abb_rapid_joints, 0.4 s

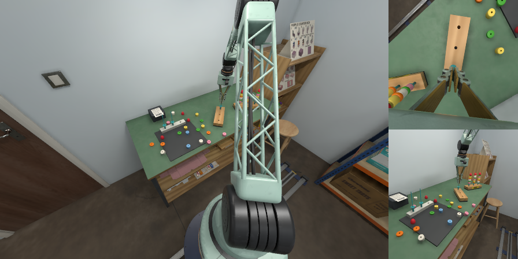R joints 38 51 81 0 48 7, 747 -567 135, 0 0 -100, 71 71 0, 4. Torso joints 155. Camera 48 167 785, 59 -37 -72, -54 -84 0
MoveAbsJ [38.3,51.2,80.9,-0.2,47.9,6.9], vmax, fine, tool0;
g_MoveTo 3.6;
Set_torso [155.0];

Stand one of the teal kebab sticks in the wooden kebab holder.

MoveAbsJ [38.3,51.4,81.1,-0.2,47.4,6.9], vmax, fine, tool0;
g_MoveTo 0.0;
